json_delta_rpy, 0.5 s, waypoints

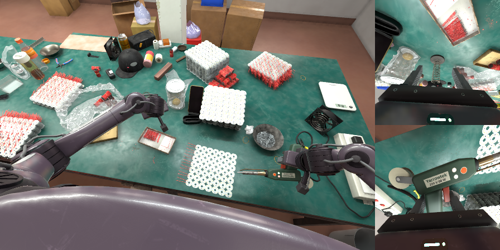R 423 -327 929, 33 -6 -94, 12 99 -3, 54. L 561 272 909, 45 31 -84, -59 81 -2, 75. Base. Head 12 58. Camera 123 13 1567, 52 11 -85, 21 -98 0

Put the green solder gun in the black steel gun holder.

{"right": {"position": {"x": -59.4, "y": -54.2, "z": -9.9}, "rotation": {"roll": 4.0, "pitch": 18.6, "yaw": -4.6}, "grip": 0.41}, "left": {"position": {"x": 56.9, "y": 65.1, "z": 9.8}, "rotation": {"roll": 5.9, "pitch": -7.4, "yaw": -20.3}}, "head": {"pan": -0.1, "tilt": 0.0}}
